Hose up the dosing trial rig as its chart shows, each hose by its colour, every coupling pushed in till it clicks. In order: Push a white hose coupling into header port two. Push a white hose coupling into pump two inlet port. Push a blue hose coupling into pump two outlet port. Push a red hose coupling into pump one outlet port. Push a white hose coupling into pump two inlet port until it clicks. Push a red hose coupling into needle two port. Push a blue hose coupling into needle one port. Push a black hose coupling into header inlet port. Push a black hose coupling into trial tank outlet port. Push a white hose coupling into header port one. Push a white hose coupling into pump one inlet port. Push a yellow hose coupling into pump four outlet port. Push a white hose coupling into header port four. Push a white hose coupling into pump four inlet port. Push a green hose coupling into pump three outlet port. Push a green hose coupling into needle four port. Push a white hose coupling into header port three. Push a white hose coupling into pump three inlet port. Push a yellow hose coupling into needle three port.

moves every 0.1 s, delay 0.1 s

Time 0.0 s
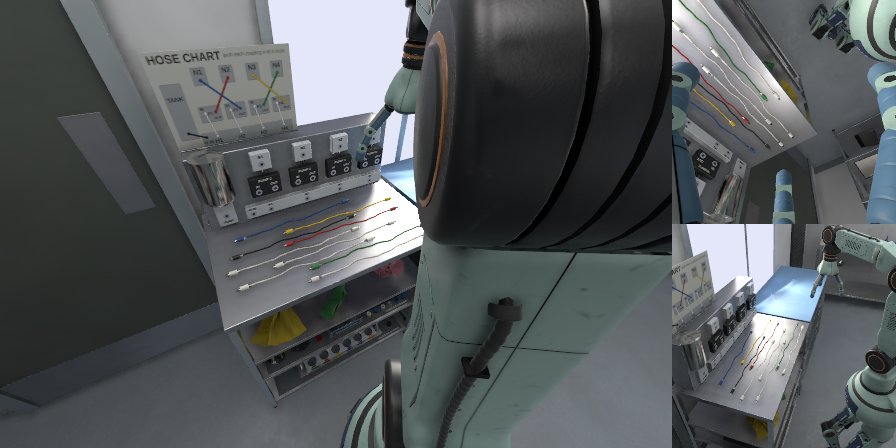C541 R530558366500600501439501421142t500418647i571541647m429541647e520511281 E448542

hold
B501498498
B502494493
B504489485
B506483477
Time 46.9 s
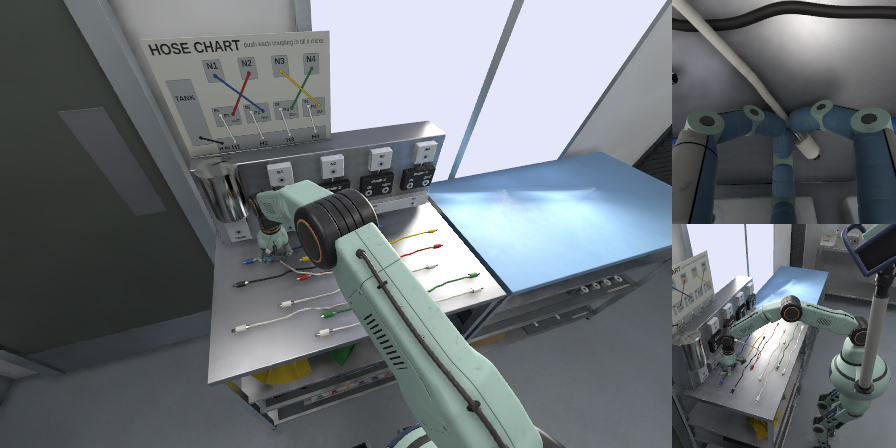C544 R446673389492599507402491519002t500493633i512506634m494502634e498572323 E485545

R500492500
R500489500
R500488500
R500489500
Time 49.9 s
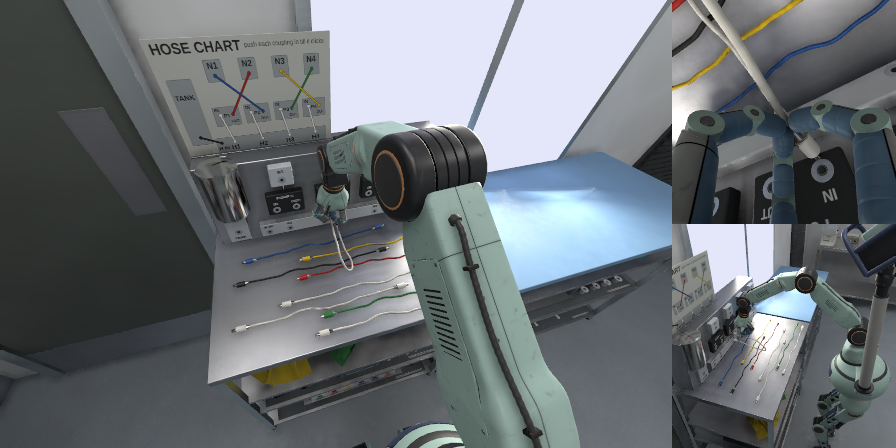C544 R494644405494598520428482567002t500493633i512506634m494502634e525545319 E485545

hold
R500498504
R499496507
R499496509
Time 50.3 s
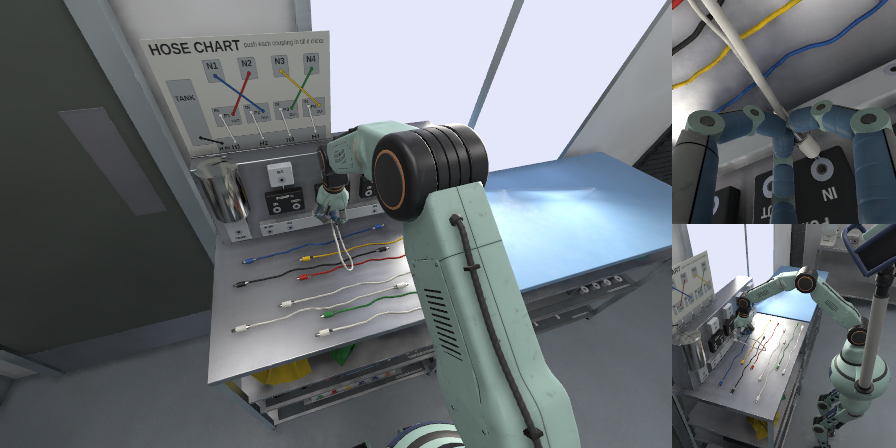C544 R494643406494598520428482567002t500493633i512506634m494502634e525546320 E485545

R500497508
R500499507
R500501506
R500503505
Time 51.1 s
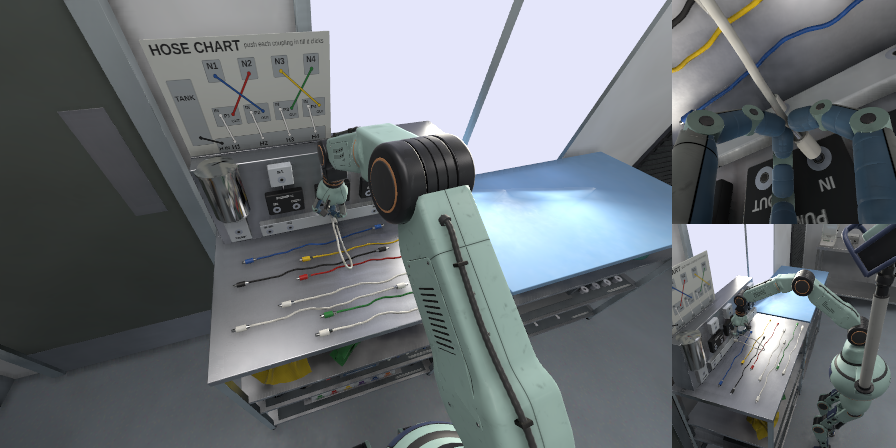C544 R494643411494598520428482567003t500492633i513504634m494502633e524550323 E485545

Rt500506496i490497493m508497494
Rt500507496i489497493m509496493
R499500503t500507495i488496492m510496492
hold
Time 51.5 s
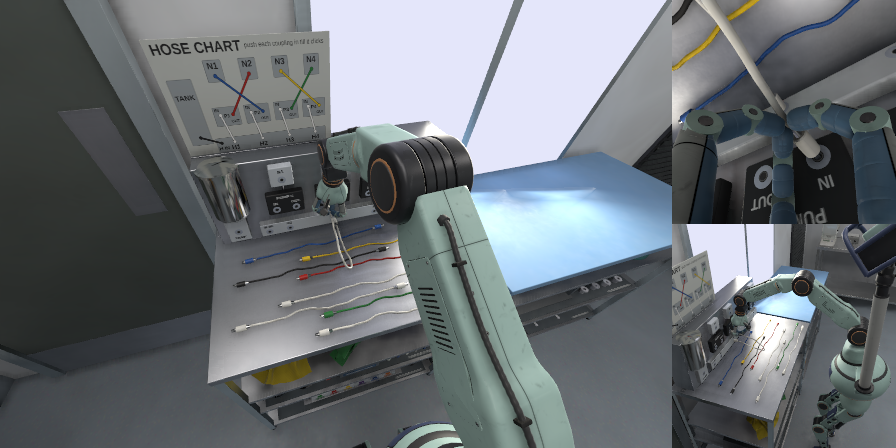C544 R494643412494598520428482567002t500492632i513504634m495502633e524550323 E485545

hold
Rm509496493
R498498502502500501500
R497496502506500502500
R496495502509501502500
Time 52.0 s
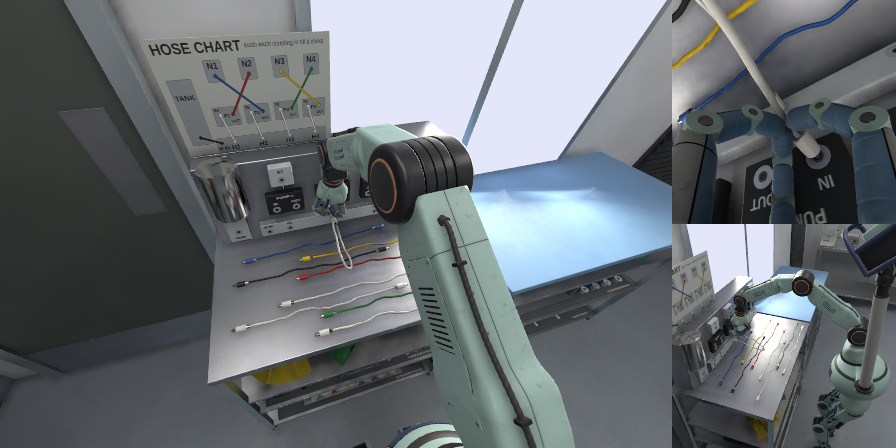C544 R493643411493597523428479567002t500492632i513504634m495501633e524548322 E485545

R495494503510501503500
R495495504511500503500
R496497506513500503500
R496498509513500504500
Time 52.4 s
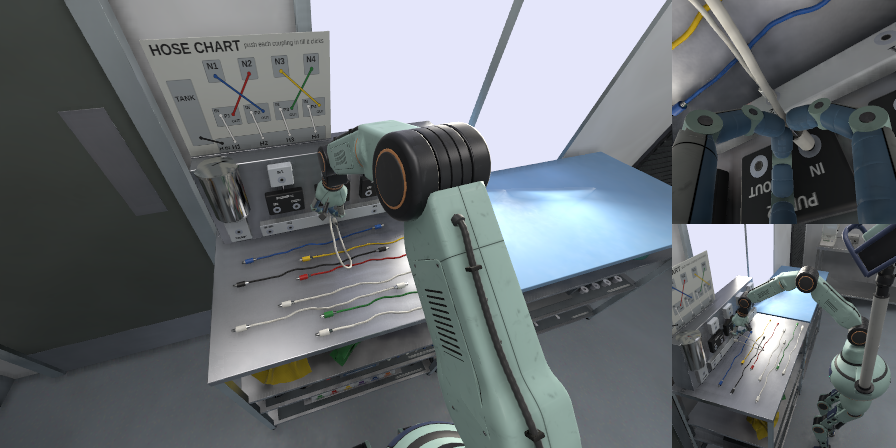C544 R492641413490592538430466563002t500492632i513503634m494501633e525542318 E485545

R495498510511500503500t500507496i489498493m509498494
R495498512508500502500t500505498i491500496m506499496
R495499513
R496500512
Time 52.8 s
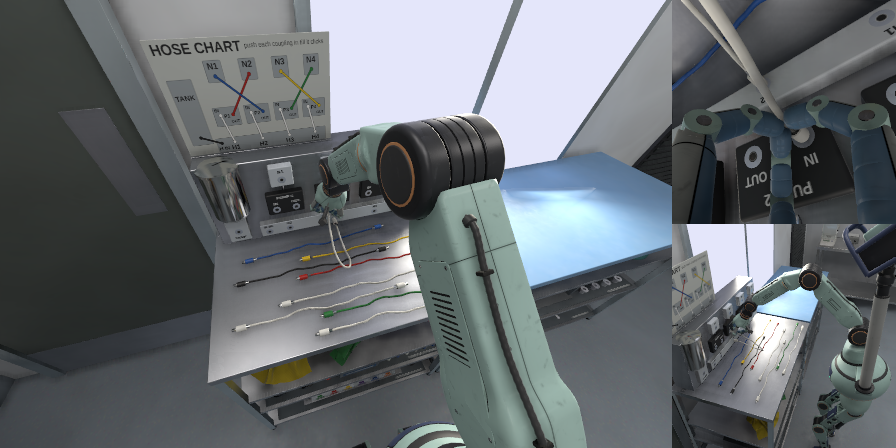C544 R491640415487587548431457559004t500491633i514500633m493500633e525541317 E485545

R496496509
R495496508
R493499507
R492502507t500507497i489503496m508500495
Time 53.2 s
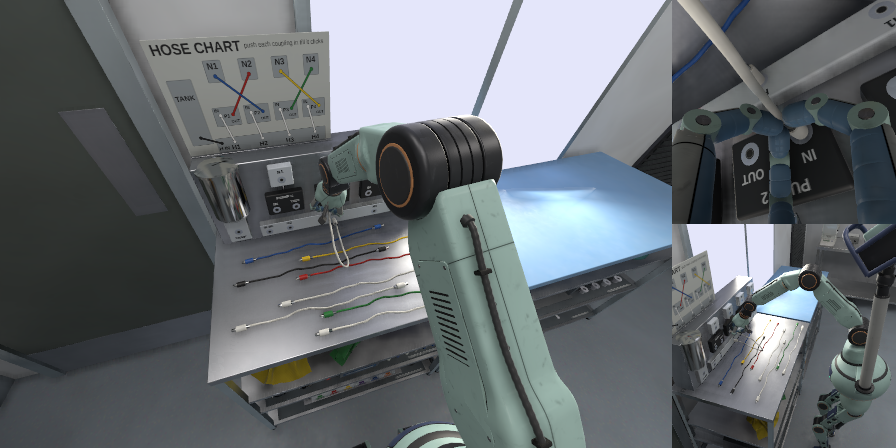C544 R490640416487587547431458559005t500490633i515499633m493499633e525541317 E485545

R495503508t500508496i488503495m509500494
R498503508i487502495m510500494
R499502509t500509496i487502494m511499493
R499500508i486501494
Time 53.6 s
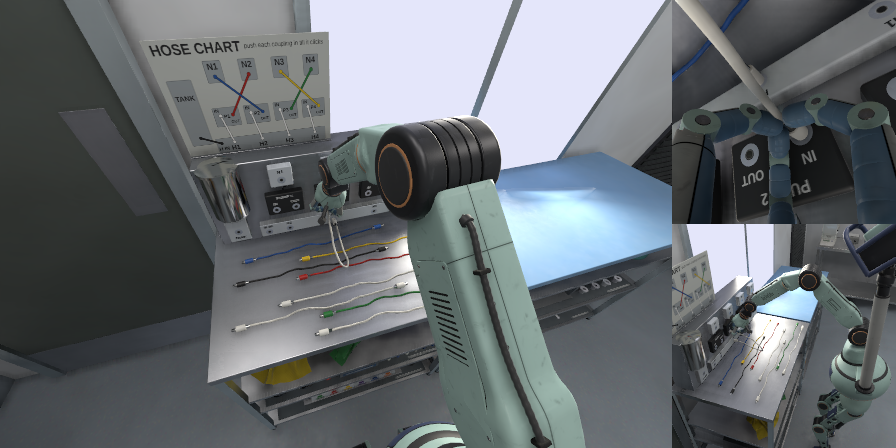C544 R491640416487587548431457559005t500490632i515499633m493499633e525541317 E485545

R496499508t500509496
R494499507
hold
hold
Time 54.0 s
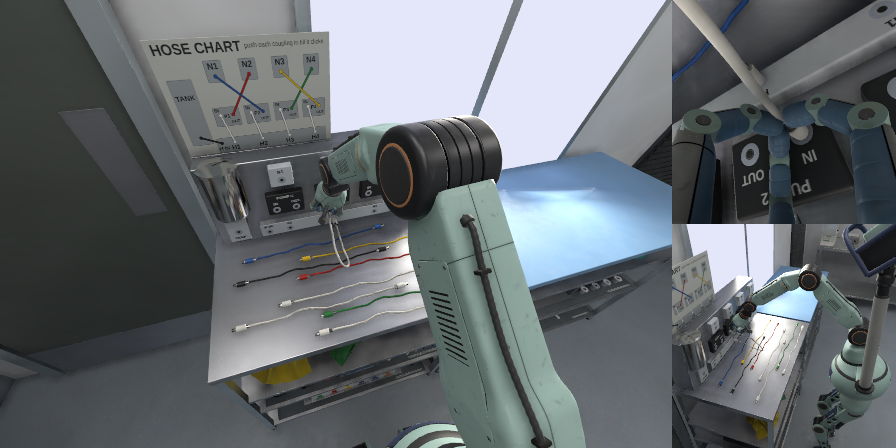C544 R490640416487587548431457559005t500490633i515499633m493499633e525541317 E485545

R496499504t500508496i489498494m509498493
R497499501t500501498i495501496m502502496
R499499497495500499500t500492500i502506499m492508499
R501499494489500497500t500488501i507508500m488510500
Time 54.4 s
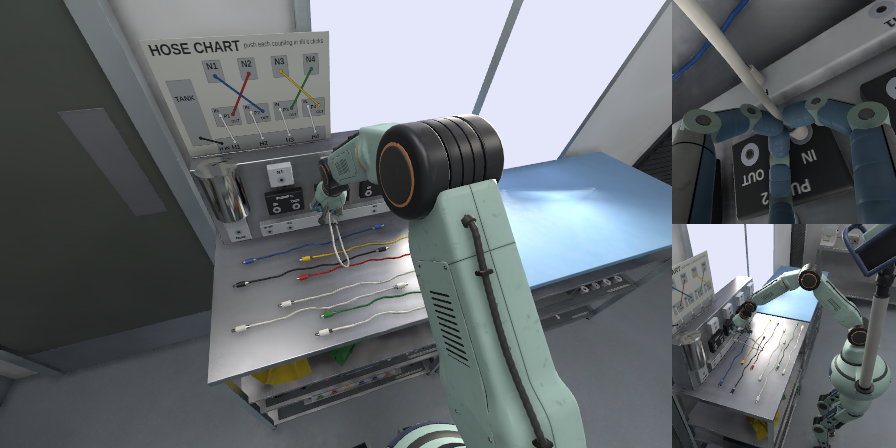C544 R491640414487588546431459560007t500489632i515500632m492502632e525541316 E485545

R504499491484500495500t500488501i505512501m489510501
R505498489482499495500t500493500i503508501
R503499493488499497500t500498499m498503500
Ri500501500
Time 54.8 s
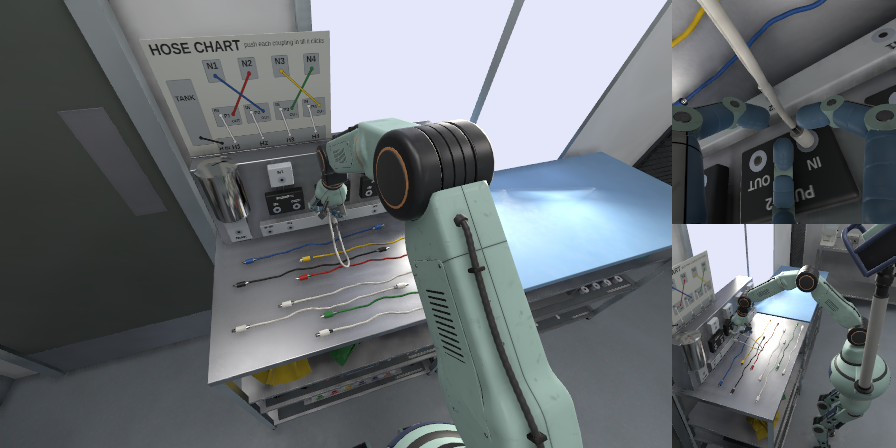C544 R492640410493596526429477566029t500477633i519511633m481511633e525545319 E485545

Rt500501500
hold
R501498499500501500500
R505490495499504500500
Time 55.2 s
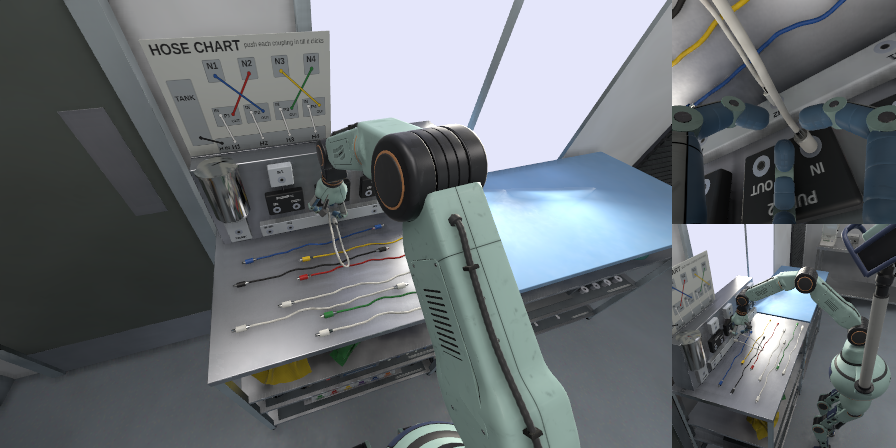C544 R493640410493597525429477567028t500478633i519511633m481511633e525545319 E485545

R511482491499507499500
R524485492498510499500
R536497496496513499500
R544510507496514499500
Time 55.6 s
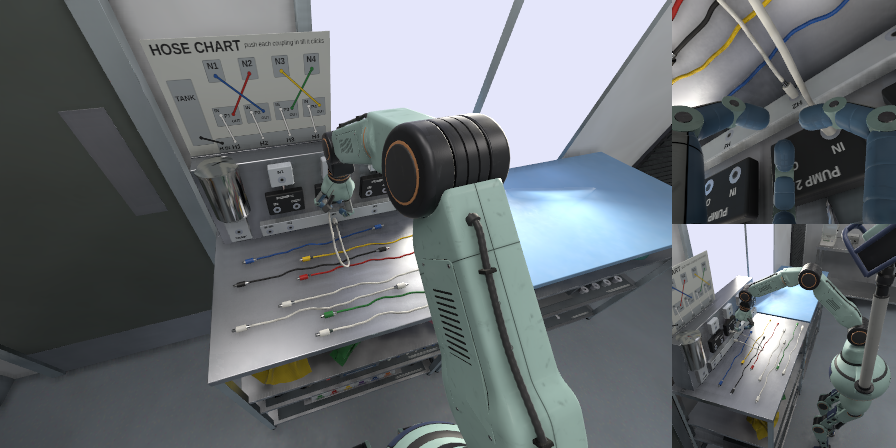C544 R505635408498597522441481579028t500478633i519511633m481511633e529541317 E485545

R547519516497513499500
R546523521497513499500
R544524523498512499500
R540525522499511499500
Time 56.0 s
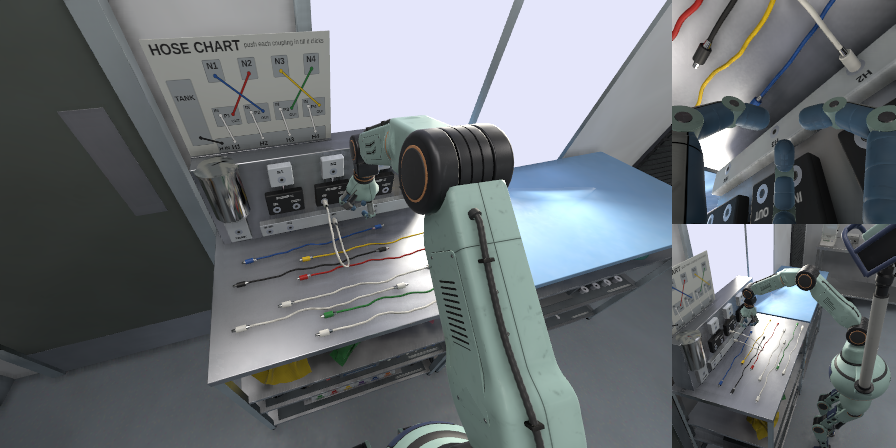C544 R523644415502598518455485588028t500478633i519511633m481511633e535549325 E485545

R534526520499509499500
R525527515500507499500
R517528511500505500500
R510525506500503500500
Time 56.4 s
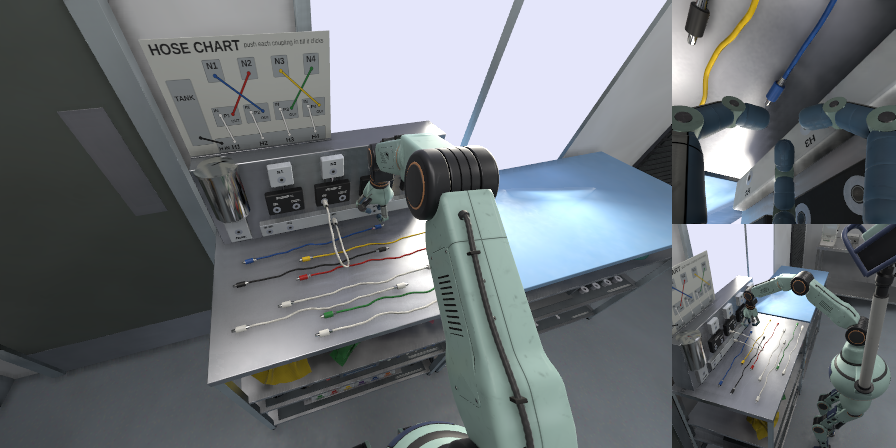C544 R535657423505599516466487593028t500478633i519511633m481511633e540560333 E485545

R504521503
R501512501
R500504500
hold
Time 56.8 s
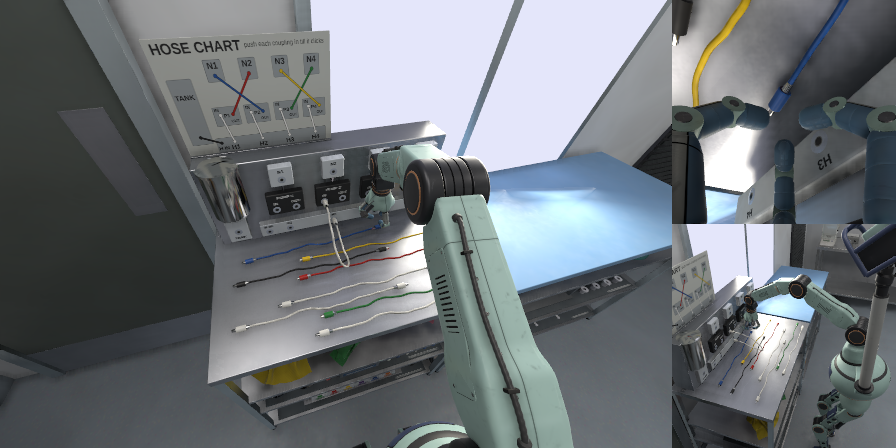C544 R536662423505599516466486593028t500478633i519511633m481511633e540563335 E485545

hold
R493510500500502500500
R487520501500503500500
R487525502500502500500
R490525502501502500500
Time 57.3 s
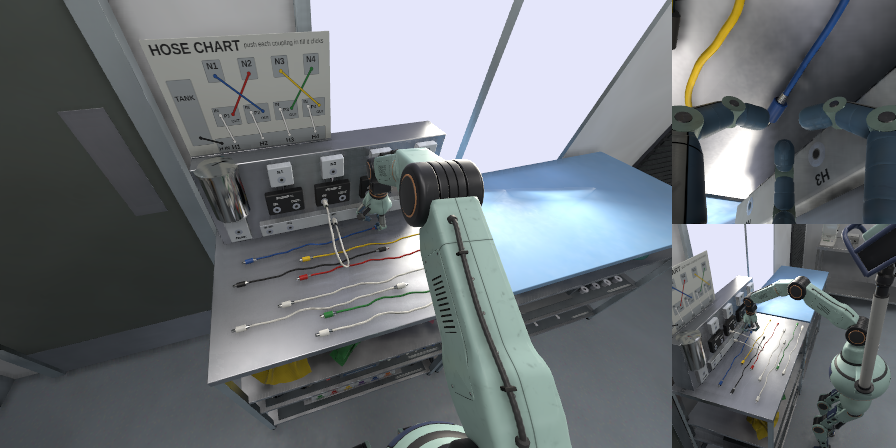C544 R532669423506599516469486594028t500478633i519511633m481511633e538568336 E485545

R495521502
R498516502
R500509501
hold
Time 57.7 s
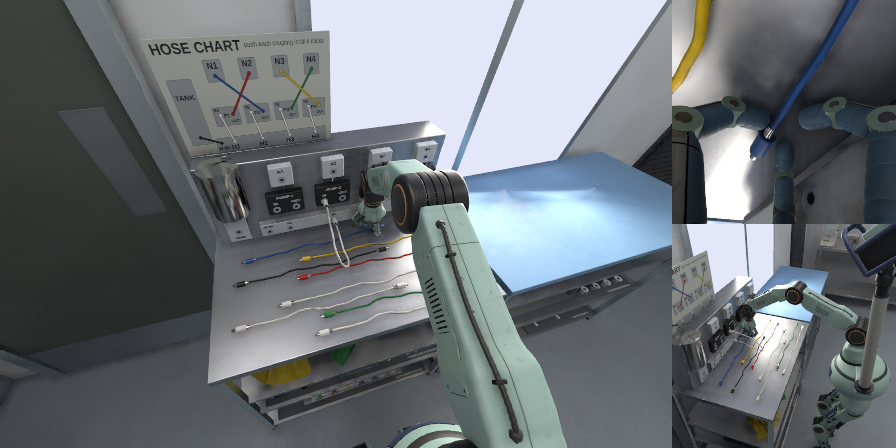C544 R530675424506598517470486594027t500479631i519511633m481511633e537572338 E485545

hold
Rt500498502
Rt500502502i496497500m504497500
hold
Rt500502502i496497500m504497500
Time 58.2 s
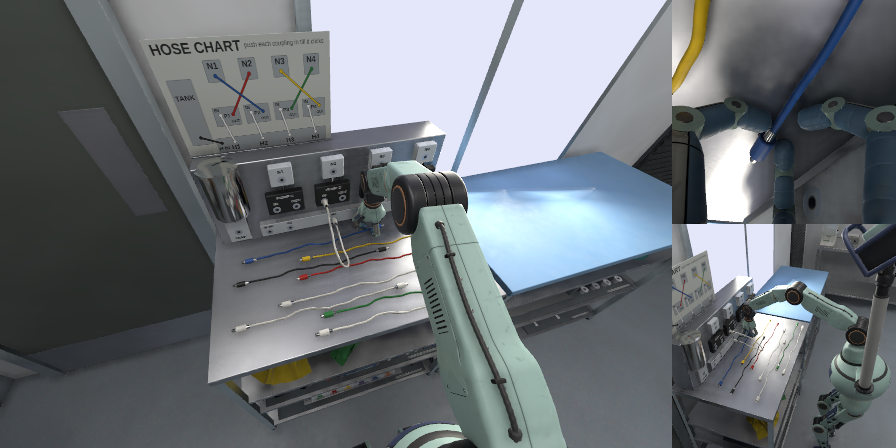C544 R530675424506598517470486594021t500482631i516509632m484509633e537572338 E485545

Rt500502502i496498500m504497500
Rt500502502i496498500m504497500
Rt500502502i496498500m505497500
Rt500502502i496498500m505497500
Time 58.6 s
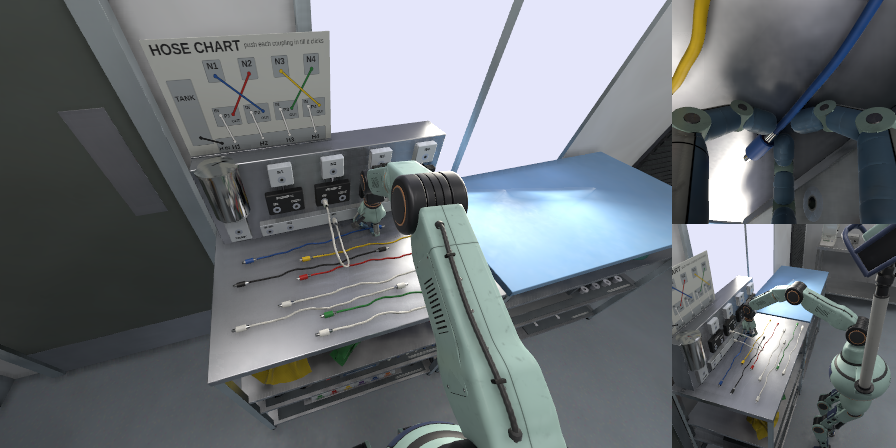C544 R530675424506598517470486594012t500485631i512507633m489506633e537572338 E485545

Rt500503502i496497500m505497500
Rt500500502i496497500m505497500
Rt500498501i495497500m500499499
Ri495497499
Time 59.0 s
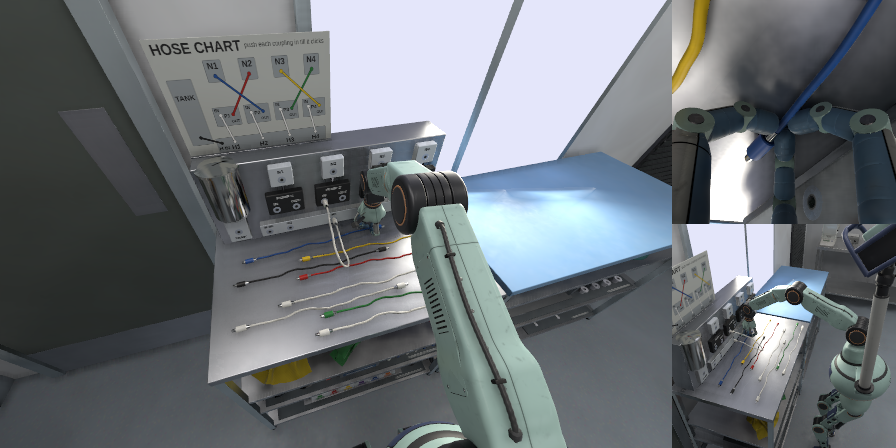C544 R530675424506598517470486594008t500485632i509505633m492506634e537572338 E485545

Rt500501500i498499498m503497497
R500503500t500504499i496497496m506496496
Rt500506498i493496494m509494494
Rt500506498i492495494m509494494
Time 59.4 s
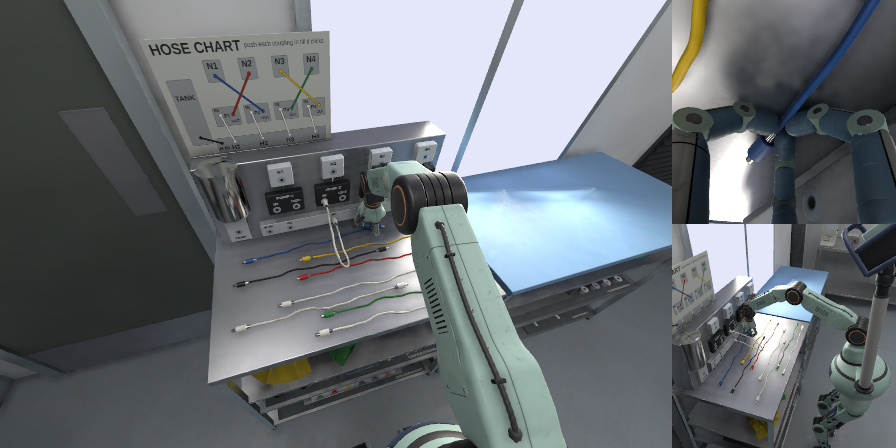C544 R530675424506598517470486594004t500487631i508505632m494505632e537572338 E485545

Rt500505498
hold
R500499500
R500494500
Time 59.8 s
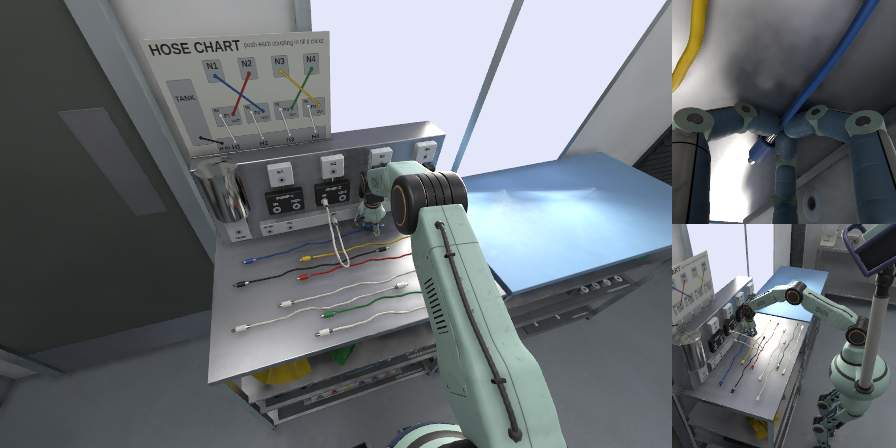C544 R530675424506598517470486594003t500487631i507505632m496505632e537572338 E485545

R500485498500499500500i495496496m505495496
R500477494500497500500t500503499i497497497m503496497
R499468487499492499500t500502500i498498498m502497498
R497460481499486498500
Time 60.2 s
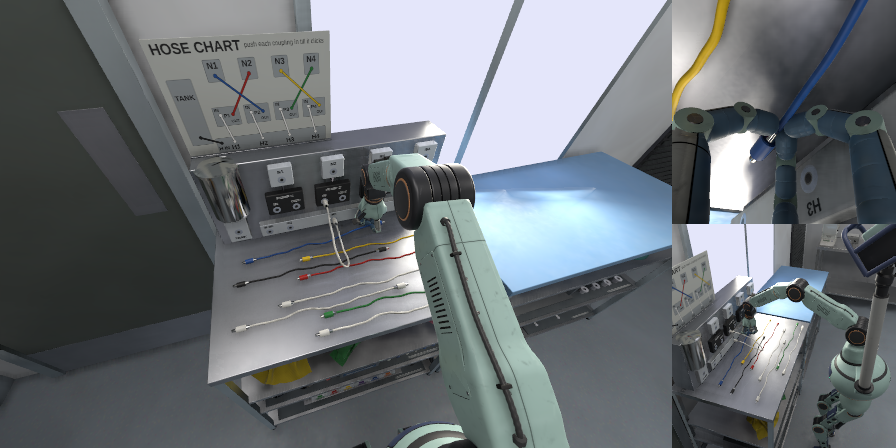C544 R530663420505598517462486591003t500486632i507505632m496505632e537564334 E485545

R495456474499479498500t500503499
R493455469498473498500i496497497m504496497
R491458467498469497500t500504498i495496496m505495496
R490464469498469496500t500505497i494496495
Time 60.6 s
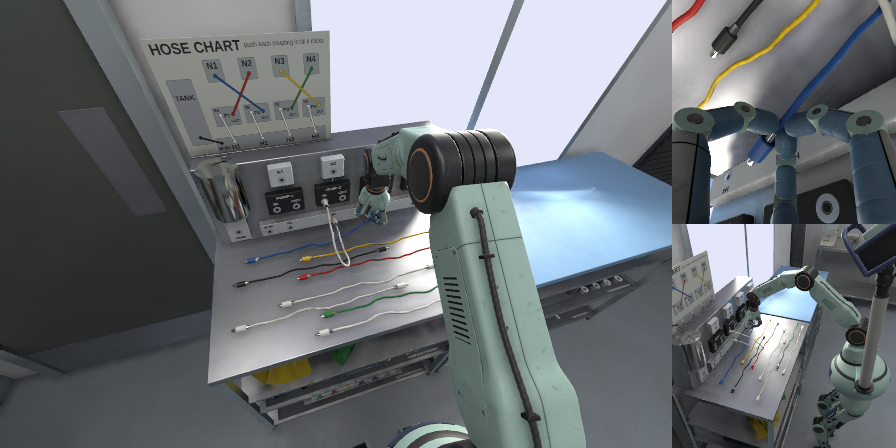C544 R527647409503598518432489573004t500486632i508505633m495505632e537545322 E485545

R489469473499468496500i493495495m506495495
R487474476499467496500t500506497i493495494m507494494
R486481481500467496500i493495494
R486487486500468497500
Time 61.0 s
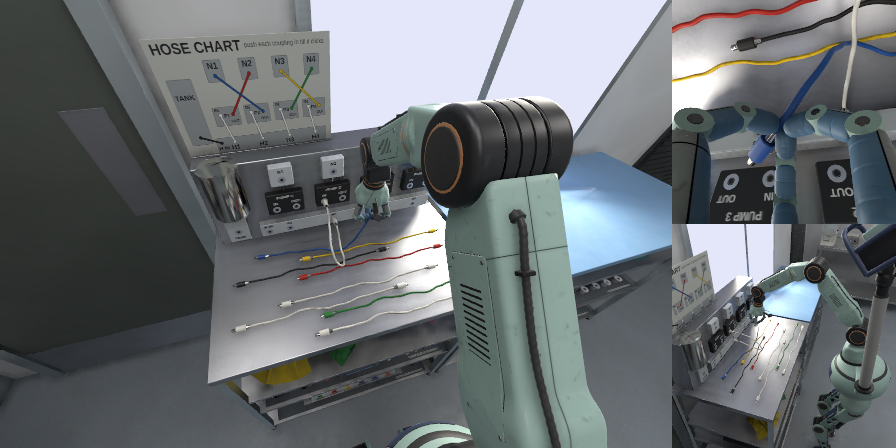C544 R521635398500598519404495527003t500486632i507505632m496504632e536534312 E485545

R484493492501468497500
R482500499501469497500
R482509510501473498500
R482516519501478499500
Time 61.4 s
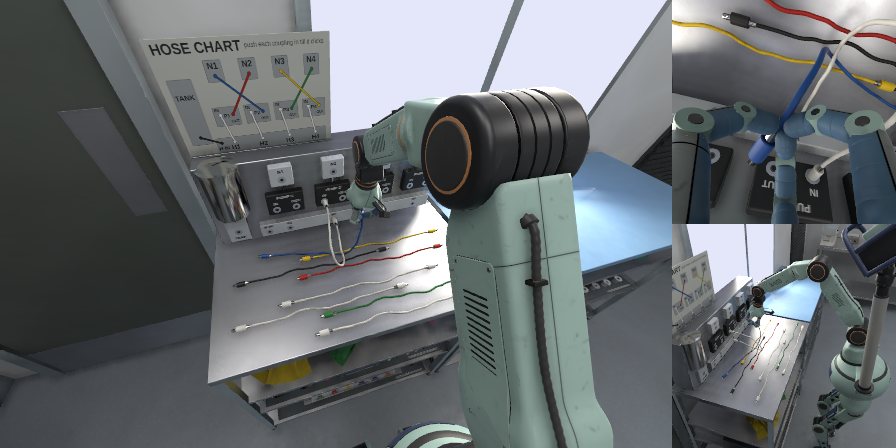C544 R513636399496598520401499484003t500487632i507505632m496504632e534534311 E485545

R485519523501485499500
R489517523501492500500
R493514519501497500500
R496510513
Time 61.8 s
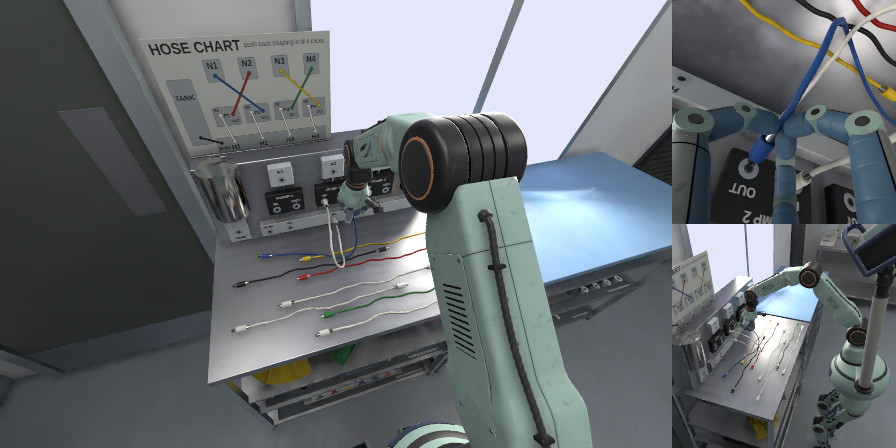C544 R509643408494598520404500473003t500486632i507505632m496504632e532543319 E485545

R498505507i494496495m506495495
Rt500503498i497497497m503496497
Rt500503499i498498498m503497498
hold
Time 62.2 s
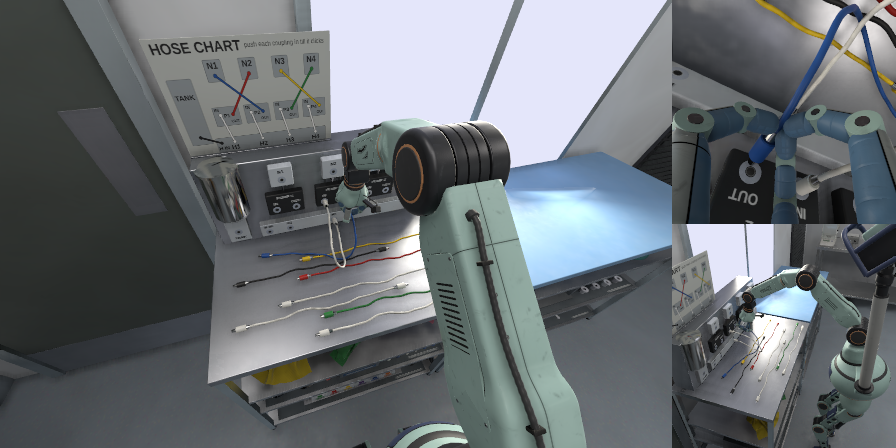C544 R508644409494598520404500473003t500486632i507505632m496504632e531545321 E485545

R500500501
R497500504
R495500507
R494500509
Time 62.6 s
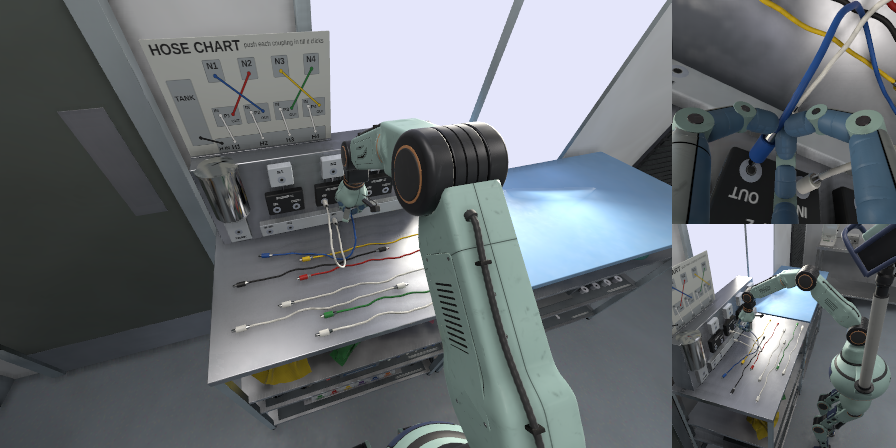C544 R507644411494598520404500473004t500486633i508505632m496505632e531546322 E485545

R495501508
R496501507
R496502506
R497502505
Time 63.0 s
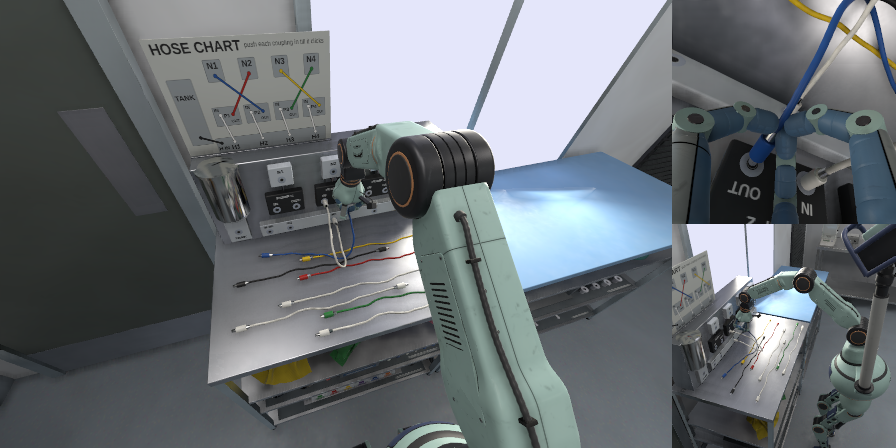C544 R505644414494598520404500473004t500486633i508505633m496505632e530549324 E485545

R497502505
R498501504
R498500505t500504498i496497497m503496497
Rt500505497i495497496m504495496
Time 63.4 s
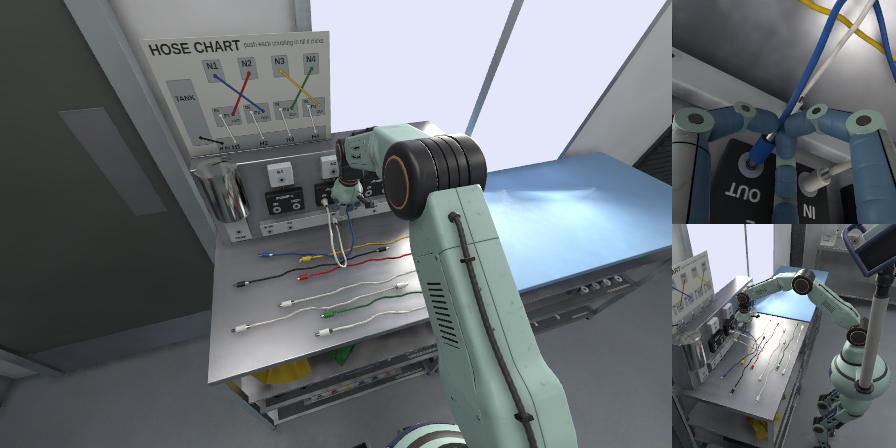C544 R505645415494598520404500473004t500486633i508505633m496505632e529551326 E485545

Ri494496495m505495496
Rt500506496i493496494m505494495
Rt500507496i492495494m506494494
Ri492496494
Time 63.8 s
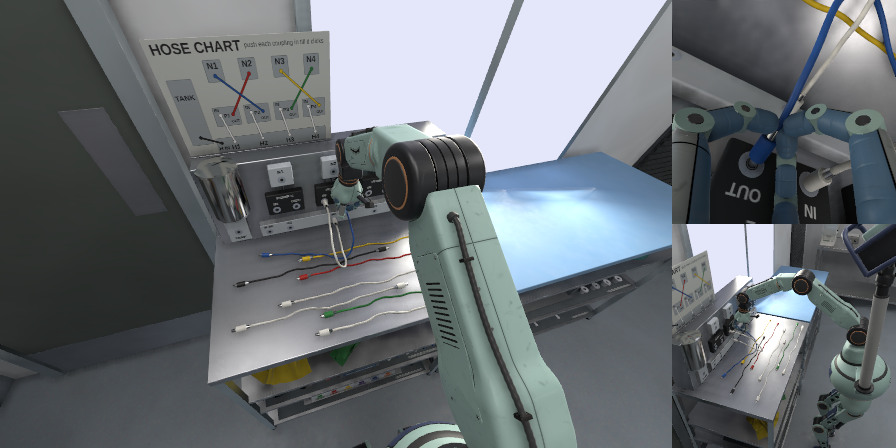C544 R505645415494598520404500473003t500486633i508504632m497505632e529551326 E485545

hold
R499498503
R500497503503499501500
R501495503506499502500
R501493503507500502500
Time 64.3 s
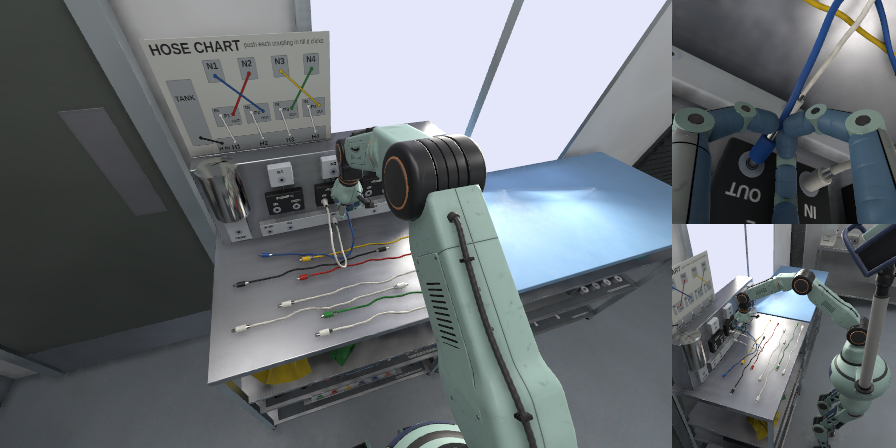C544 R505645415493597522404500472003t500486633i508504632m497505632e530549324 E485545

R501492503507500502500
R501492504507500502500
R501492505508500502500
R500495506510500502500m506494495
